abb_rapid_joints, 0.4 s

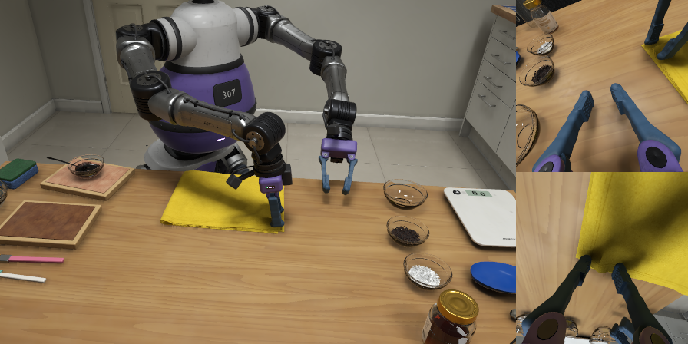R joints 82 23 -78 41 84 -82 -30, 694 -264 773, 11 13 -99, -73 68 0, 36. L joints 82 -1 -95 43 -84 26 -11, 729 -99 797, 54 -62 -57, -75 -66 -1, 30. Torso joints 82. Camera 1231 -802 1356, -64 56 -53, 65 76 2
T_ROB_R: MoveAbsJ [82.3,22.8,-78.5,41.4,84.0,-81.8,-29.6], vmax, fine, tool0;
T_ROB_R: g_MoveTo 35.7;
T_ROB_L: MoveAbsJ [81.6,-0.9,-94.8,42.8,-83.8,26.0,-10.7], vmax, fine, tool0;
T_ROB_L: g_MoveTo 29.6;
Set_torso [82.4];

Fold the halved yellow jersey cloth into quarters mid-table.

T_ROB_R: MoveAbsJ [82.0,22.9,-78.4,41.6,83.8,-81.5,-29.5], vmax, fine, tool0;
T_ROB_L: MoveAbsJ [81.6,-0.9,-94.8,42.7,-83.8,26.0,-10.7], vmax, fine, tool0;
